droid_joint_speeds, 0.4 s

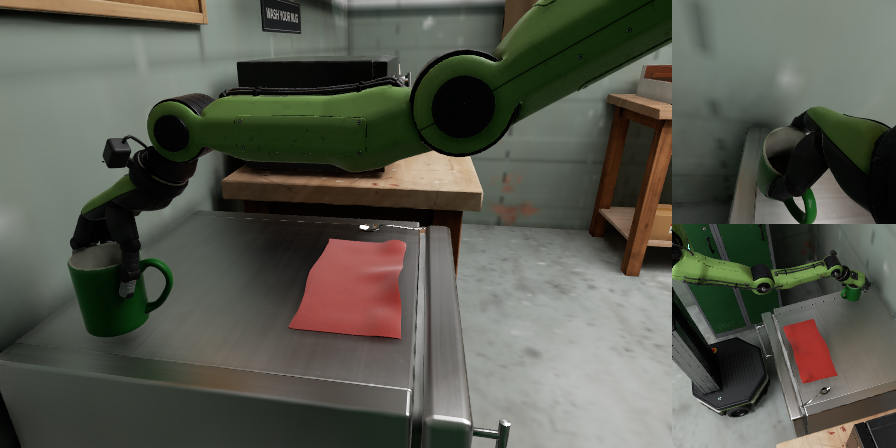R joints 52 0 38 -50 27, 763 -143 91, 11 27 -96, 93 -36 0, 71, tips 16 5 124, 21 90 125, 4 91 125, -13 86 122. Torso joints 796. Camera 389 282 354, 18 -91 -37, -98 -19 -2

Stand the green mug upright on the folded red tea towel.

[-0.18, 0.02, 0.38, -0.21, 0.02, 0.42, 0.000, 0.000, 0.000, 0.000, 0.000, 0.000, 0.000, 0.000, 0.000, 0.000, 0.000, 0.000, 0.000]
